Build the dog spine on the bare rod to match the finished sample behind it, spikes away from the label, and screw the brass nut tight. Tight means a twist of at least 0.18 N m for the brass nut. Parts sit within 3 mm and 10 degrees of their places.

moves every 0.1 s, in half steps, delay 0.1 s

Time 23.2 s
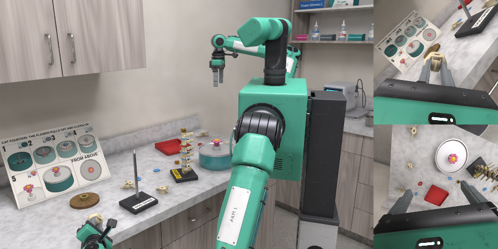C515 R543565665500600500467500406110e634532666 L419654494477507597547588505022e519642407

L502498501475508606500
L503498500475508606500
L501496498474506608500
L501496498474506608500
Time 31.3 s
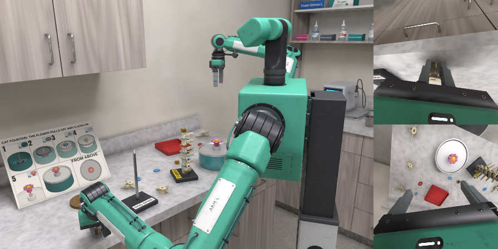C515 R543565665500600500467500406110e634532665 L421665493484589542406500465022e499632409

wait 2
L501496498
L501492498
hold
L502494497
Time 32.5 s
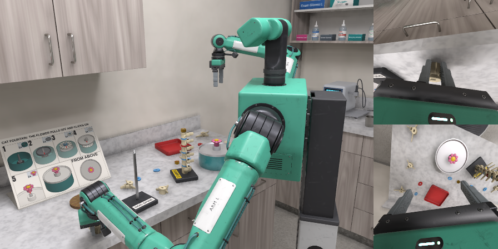C515 R543565665500600500467500406110e634532665 L421663493483589543406499465022e499632409

L501482498
L501462498
L502440497
L502428497
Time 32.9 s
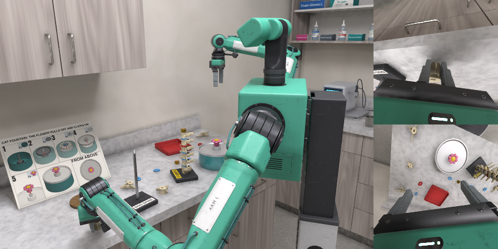C515 R543565665500600500467500406110e634532665 L421657493483589543406499465022e497630408

L502424497
L502424497
L500422497
L500420497
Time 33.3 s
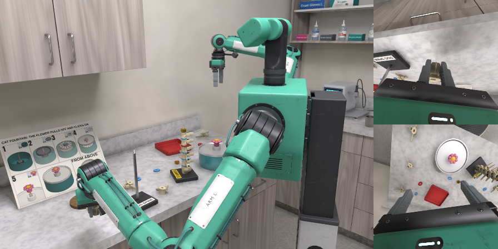C515 R543565665500600500467500406110e634532665 L421641492483589543406499465022e492625408

L501424498
L503426500
L504424498
L506424499
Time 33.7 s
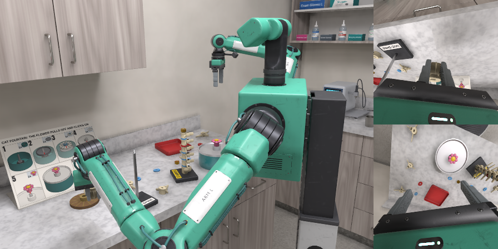C515 R543565665500600500467500406110e634532665 L421625492483589543406499465022e486620409

L505424496
L504424495
L504426495
L504434495e472454497
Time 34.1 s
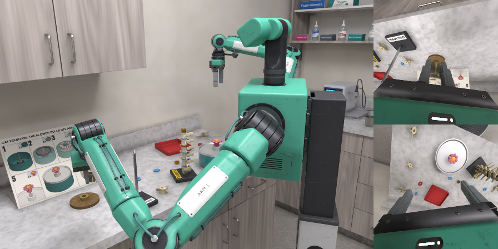C515 R543565665500600500467500406110e634532665 L421610492483589543406499465022e481614410

L504450498
L504466498
L503482500
hold
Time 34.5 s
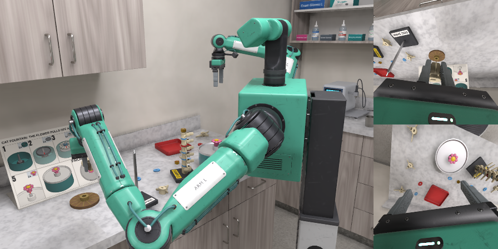C515 R543565665500600500467500406110e634532665 L422602492483589543406499465022e478608410

hold
hold
B502504499
B508515494
B516529489
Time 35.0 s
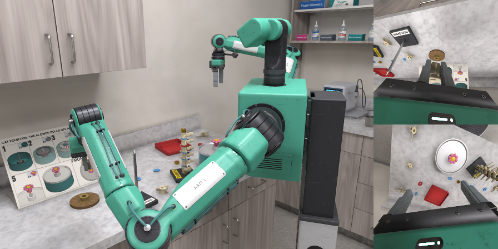C515 R543565665500600500467500406110e633532663 L421602492483589543406499465022e475608409

L493504490501500498500 B522538485
B523540485
B519534488
L509494504 B511520493
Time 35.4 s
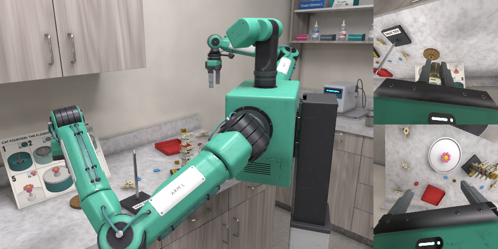C515 R534565654501600500463500407110e625532650 L405603486486589544405500469022e457608402

hold
hold
hold
hold
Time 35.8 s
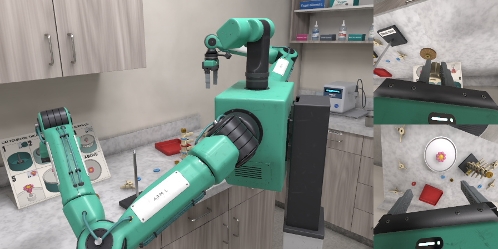C515 R535565654500600500462500407110e625532648 L405601487486589543405499470022e455608401

hold
hold
hold
hold
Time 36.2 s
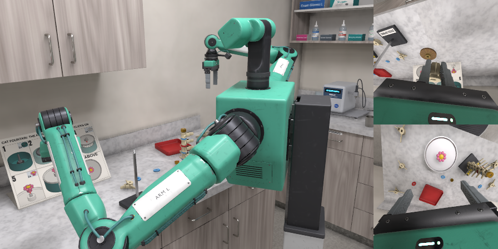C515 R533565653500600500462500407110e625532648 L403602486486589544405500470022e455608401

hold
hold
hold
L502500501500502500500
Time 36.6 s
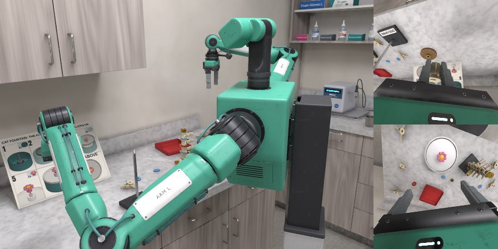C515 R534565653500600500462500407110e625532648 L404602486486589543405500470022e455608401

L506500509500510500500
L513500522500520500500e489496514
L518502536500530500500e484492518
L521504548502540501500e479490527
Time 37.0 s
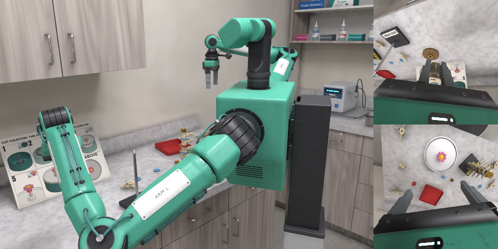C515 R534565653500600500462500407110e625532648 L405602490490589544402500479022e453607404

L528506559502550501500e473488535
L535506567500558500500e469480541
L540506570500566500500e464474548
L546504572500574500500e462466554
